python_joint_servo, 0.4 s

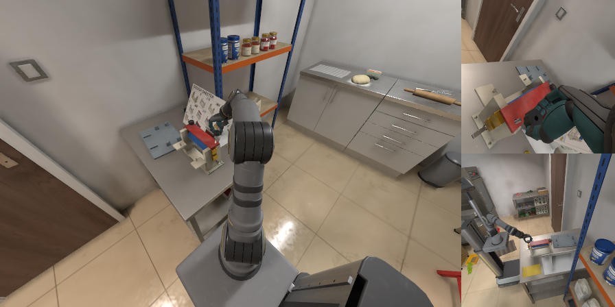R joints 49 21 8 87 34 56 -71, 473 -249 246, -1 2 -100, 97 24 0, 26, tips 9 19 104, 14 58 105, 2 58 105. Torso joints 583. Base. Head -43 47. Camera -2 103 716, 50 -47 -73, -69 -73 0
arm.servo_j([0.856, 0.358, 0.140, 1.526, 0.593, 0.974, -1.238])
arm.gripper.move(0.026)
arm.move_thumb(0.009, 0.019, 0.104)
arm.move_index(0.014, 0.058, 0.105)
arm.move_middle(0.002, 0.058, 0.105)
torso.move(0.583)
base.move(0.000, 0.000, 0.000)
head.move(-0.755, 0.812)

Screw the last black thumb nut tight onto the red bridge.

arm.servo_j([0.849, 0.386, 0.151, 1.563, 0.609, 0.917, -1.272])
arm.gripper.move(0.011)
arm.move_thumb(0.013, 0.052, 0.090)
arm.move_index(0.016, 0.035, 0.096)
arm.move_middle(0.004, 0.045, 0.101)
head.move(-0.754, 0.812)
